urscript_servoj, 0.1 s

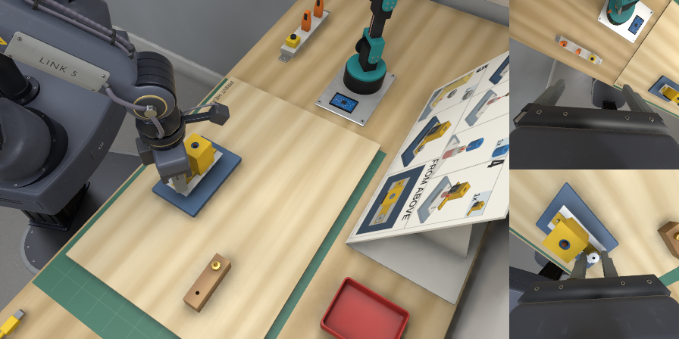R joints -30 23 -23 118 -16 45 172, 384 -168 827, 0 0 -100, 48 -87 0, 27. L joints -8 25 -2 68 -19 89 7, 512 253 1021, 0 0 -100, 0 -100 0, 110. Torso joints 405. Base. Camera 604 -531 1459, -12 53 -84, 98 19 -2
servoj([-0.5278, 0.4030, -0.3952, 2.0548, -0.2814, 0.7848, 2.9996]) # right
rq_move(193) # right
servoj([-0.1368, 0.4337, -0.0365, 1.1937, -0.3327, 1.5530, 0.1156]) # left
rq_move(0) # left
set_torso([0.405])
set_base([0.000, 0.000, 0.0000])

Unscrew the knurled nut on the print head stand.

servoj([-0.5282, 0.4028, -0.3957, 2.0546, -0.2804, 0.7855, 2.9983]) # right
rq_move(255) # right
set_base([0.000, 0.000, 0.0001])
